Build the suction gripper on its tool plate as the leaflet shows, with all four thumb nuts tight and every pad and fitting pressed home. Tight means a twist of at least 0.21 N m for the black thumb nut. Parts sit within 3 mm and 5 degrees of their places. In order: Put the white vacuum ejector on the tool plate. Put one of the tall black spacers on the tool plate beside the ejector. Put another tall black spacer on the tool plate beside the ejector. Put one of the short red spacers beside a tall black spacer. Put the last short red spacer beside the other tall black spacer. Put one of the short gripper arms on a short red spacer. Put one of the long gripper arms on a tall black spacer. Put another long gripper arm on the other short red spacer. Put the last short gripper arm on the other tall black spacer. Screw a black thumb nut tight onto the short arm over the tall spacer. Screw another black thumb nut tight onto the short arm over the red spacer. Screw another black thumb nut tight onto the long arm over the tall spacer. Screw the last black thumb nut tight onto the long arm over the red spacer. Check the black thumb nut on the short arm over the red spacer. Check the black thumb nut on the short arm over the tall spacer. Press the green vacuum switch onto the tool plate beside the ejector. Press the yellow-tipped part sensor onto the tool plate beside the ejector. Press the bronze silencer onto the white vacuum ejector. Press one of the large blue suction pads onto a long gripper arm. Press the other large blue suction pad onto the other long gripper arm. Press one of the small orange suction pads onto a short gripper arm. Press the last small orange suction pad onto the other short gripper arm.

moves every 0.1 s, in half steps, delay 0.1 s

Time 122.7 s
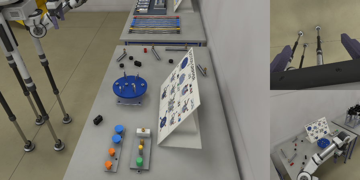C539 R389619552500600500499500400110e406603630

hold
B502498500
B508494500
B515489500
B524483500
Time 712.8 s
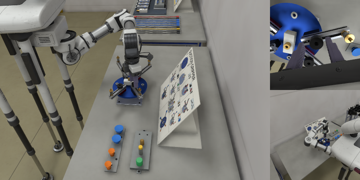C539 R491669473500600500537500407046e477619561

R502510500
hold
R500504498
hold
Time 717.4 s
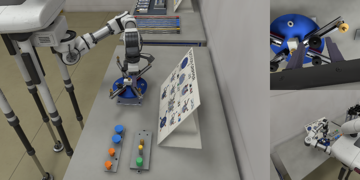C539 R492664472500600501503501400046e479622560

R500452436500482500500
R499486407500474500500
R501502392500470500500
R505500391500470500500
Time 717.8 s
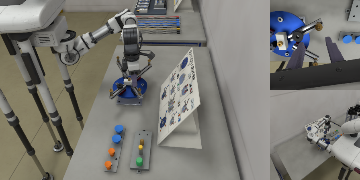C539 R492656457500600501518501402046e481614548

R508498393498470500500
R510500392498468499500
R506504393500468498500
R501506392500470498500
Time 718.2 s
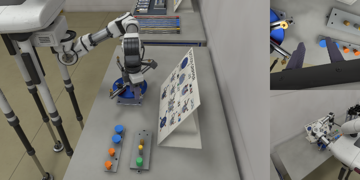C539 R493656435500600501539501408046e484611526

R499508391500470500500
R501510390498470500500
R505522391498472499500
R509536397500476498500
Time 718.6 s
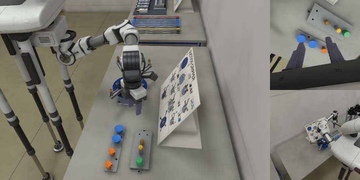C539 R493657412499600501557501418046e482612503

R508552403500482498500
R507562407500486498500
R506568412498488499500
R506570420498490499500
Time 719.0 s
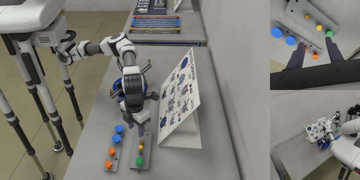C539 R494668392500600501567501426046e478619483

R504572443
R502570467500498500500
R503558487
R503542495
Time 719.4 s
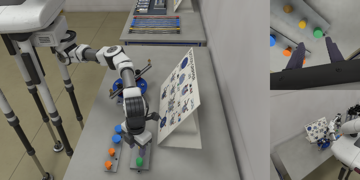C539 R495682382499600501570501429046e473628470

R502522500
hold
hold
hold
R503508497500500498496
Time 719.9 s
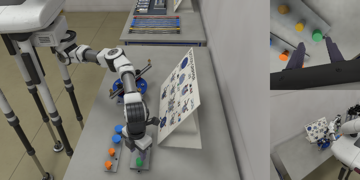C539 R495686382500600500570501429046e473630469

R505516497
R505526495500500500500
R503532497500500500506
R501536498
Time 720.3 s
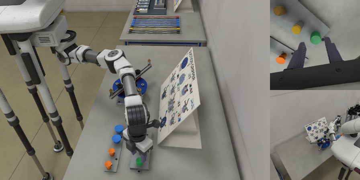C539 R496690381500600500570500429042e473632469

R501536498
R501532498
R502526500
R502520500
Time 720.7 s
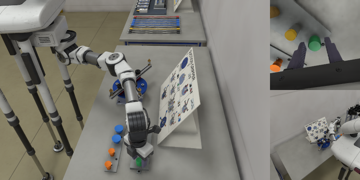C539 R496697381500600500570500429042e474636468

R500514500
R500508500
hold
hold
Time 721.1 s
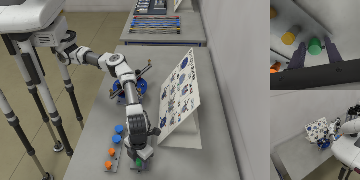C539 R496699381500600500570500429042e474637468

hold
R500498500500500500494
R498500500
hold
R498500500500500500504
R500500500
hold
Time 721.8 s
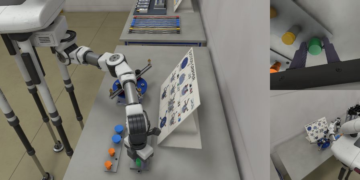C539 R496699381500600500570500429036e474637468

R500500500500500500464
hold
hold
hold
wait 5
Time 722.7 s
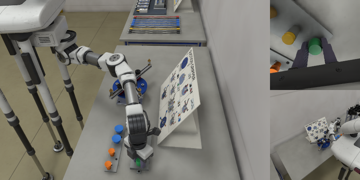C539 R496699381500600500570500429027e474637468

hold
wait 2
R500478500
R500454502
R498428509500502500500
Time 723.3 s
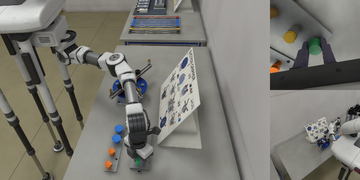C539 R496696381500600500570500429027e474636468

R493416522500504502500
R485416547500508502500
R479426571500514500500
R479438586500516500500e532444593
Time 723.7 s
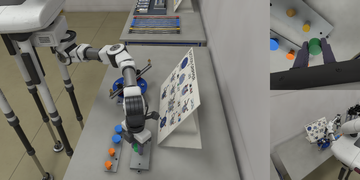C539 R493678390500600500566499425027e478625479

R480444590502518501500
R479448586502518501500
R478448584500518502500
R480452585500516502500
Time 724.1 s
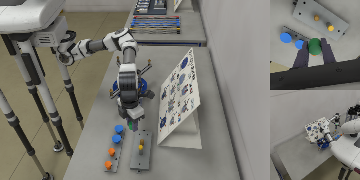C539 R489667407501600500556499417027e482615498

R479456588502516501500e515488583
R480464590502516501500e517506582
R479470594500516502500
R476478599500516502500
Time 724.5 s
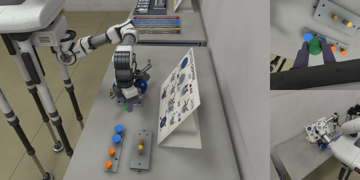C539 R486660423501600500547500412027e484614511

R470484602500516500500
R468494601502514501500
R471500598502514501500
R470504601500514502500
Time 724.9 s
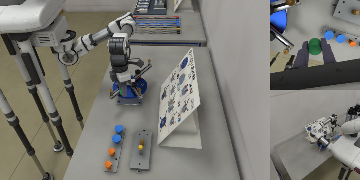C539 R480657444501600500538500407027e484613531

R469506605500512502500
R471504604500512502500e470508602
R476500601500514502500
R476496599502514501500
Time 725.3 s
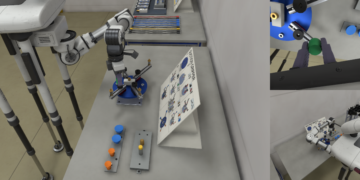C539 R474658465501600500529499404027e480616551

R476498599502512501500
R476508599500512502500e449528593
R478522590500512502500e443526591
R485540562500508500500
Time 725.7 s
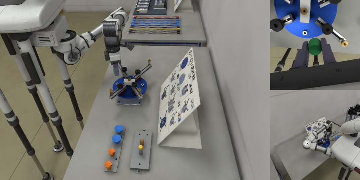C539 R469659485500600500520500402027e471620571

R491554529500504500500
R496552509
R497538503
R498524500
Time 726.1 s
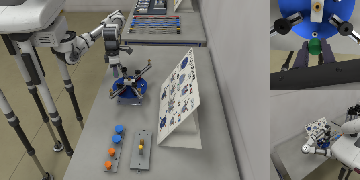C539 R467668491500600500517500401027e466626580

R502518500
R501512498
R500510500
R500506500
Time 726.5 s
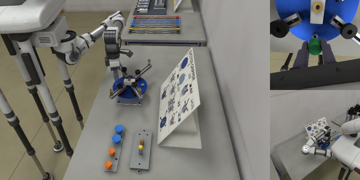C539 R467672491500600500517500401027e466629580

R500504500
hold
hold
R500500500
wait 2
R500506500
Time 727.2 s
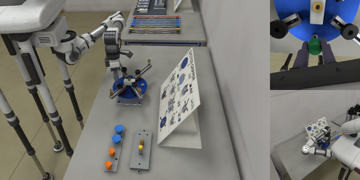C539 R467673491500600500517500401027e466629581

R500510500
R500512500
R500512498
R500510498
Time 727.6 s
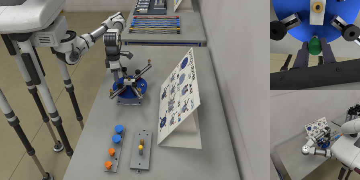C539 R467675491500600500517500401027e467630581

R500510500
R500508502
R500506502
R500506500
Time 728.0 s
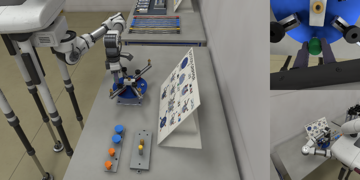C539 R467676491500600500517500401027e467631581

R500506500
R500504500
R500504500
R500506498
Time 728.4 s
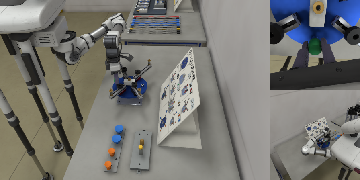C539 R467678491500600500517500401027e467632581

R500506498
R500506498
R500506500
R500506500
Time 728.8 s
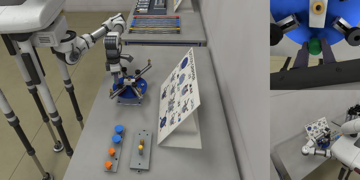C539 R467679491500600500517500401027e467632581

R500504500
R500504500
R500504500
R500506500
